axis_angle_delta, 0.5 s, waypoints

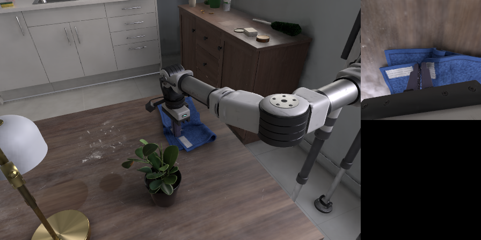R 711 -281 770, -1 0 -100, 22 -98 0, 5. Camera 914 356 1321, -26 -76 -60, -94 35 -3

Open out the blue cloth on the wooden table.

position: 1.4 0.0 3.1; rotation: -0.10 -0.07 -0.99 0.2; gripper: 0.6
